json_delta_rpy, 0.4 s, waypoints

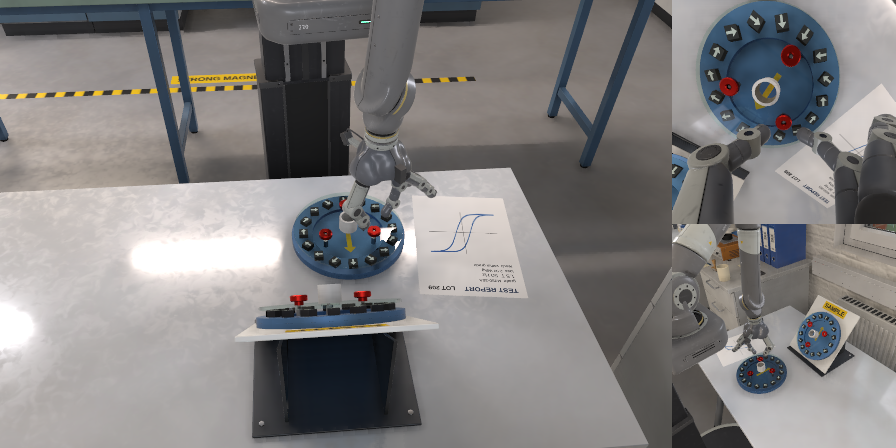R 365 71 831, 0 0 -100, -44 90 0, 35, tips 0 -31 176, 30 118 163, 0 28 178, -30 124 157. Base. Camera 1176 -184 1600, -71 15 -69, 20 98 1

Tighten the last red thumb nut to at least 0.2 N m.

{"arm": {"position": {"x": 5.5, "y": 16.6, "z": 30.1}, "grip": 0.52, "thumb": {"thumb_x": 0.0, "thumb_y": -25.4, "thumb_z": 0.1}, "index": {"index_x": 0.0, "index_y": 6.7, "index_z": -6.5}, "middle": {"middle_x": 0.0, "middle_y": 26.1, "middle_z": 0.1}, "ring": {"ring_x": 0.0, "ring_y": 0.1, "ring_z": -0.1}}, "base": {"forward": -0.2, "left": 0.0, "turn_left": 0.0}}
